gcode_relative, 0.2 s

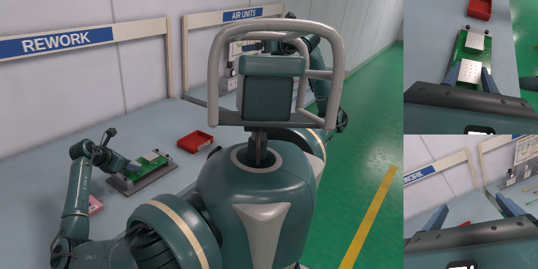R 359 -481 431, 95 -19 -26, -21 -98 -6, 110. L 530 -15 62, 4 -76 -65, -100 -4 -1, 46. Base. Camera -220 422 655, 60 -64 -49, -72 -69 1

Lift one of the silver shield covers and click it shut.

T2 G91 G1 X0.7 Y0.1 Z9.9 A0.0 B0.0 C0.0 S36.0
